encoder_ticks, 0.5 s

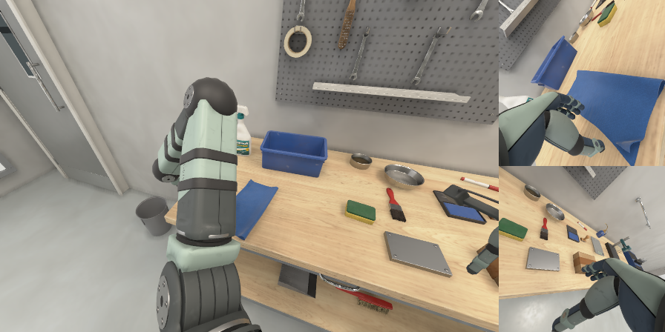R joints 140 -7 67 74 70 -19 -9, 529 56 267, 0 0 -100, 100 0 0, 81, tips 13 -10 103, 18 89 104, 3 90 105, -11 90 102. L joints 152 35 -94 126 -64 2 -60, 208 541 61, 1 1 -100, -95 -33 -1, 60, tips 13 -5 105, 17 -77 105, 3 -78 105, -10 -77 102. Torso joints 736. Camera 90 82 584, 35 72 -60, 90 -43 0
3644,1972,2806,2887,2839,1827,1947,81,13,-10,103,18,89,104,3,90,105,-11,90,102,3782,2451,983,3486,1315,2066,1369,60,13,-5,105,17,-77,105,3,-78,105,-10,-77,102,736

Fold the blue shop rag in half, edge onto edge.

3643,1972,2806,2886,2839,1826,1947,81,13,-10,103,18,89,104,3,90,105,-11,90,102,3796,2498,947,3471,1247,1985,1219,27,13,-19,105,17,-60,106,3,-59,106,-10,-62,102,736
